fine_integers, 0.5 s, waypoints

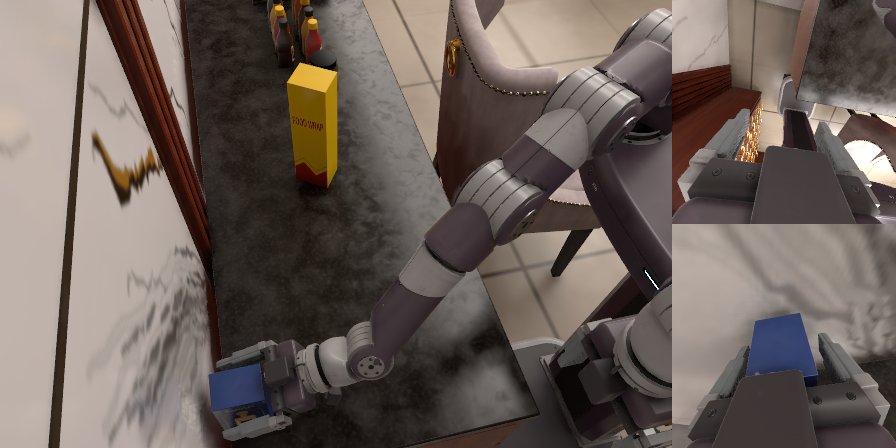R 733 37 108, 94 0 -34, 0 -100 0, 94. L 318 200 321, 0 0 -100, 0 -100 0, 94. Camera 631 308 914, -12 -56 -82, -98 22 0
73323,3653,10781,25672,-34,18033,9376,31789,20031,32131,31407,-18,-24,9400

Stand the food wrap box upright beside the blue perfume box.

63710,2751,14435,25653,-77,18009,9376,31773,20037,32142,31415,-18,-5,9400
